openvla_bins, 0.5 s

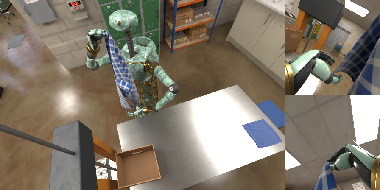R -175 -284 619, 89 -8 -44, -45 -26 -85, 0, tips 11 33 105, 18 41 105, 4 37 105. L -97 109 1073, -74 -31 59, 60 -70 39, 42, tips 13 -12 104, 18 -66 105, 4 -67 105. Camera 1122, -11 -55 -83

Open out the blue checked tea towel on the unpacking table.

128 128 128 128 128 128 0 128 128 128 128 128 128 128 128 128 124 126 131 128 128 128 86 128 121 128 128 134 128 128 135 128
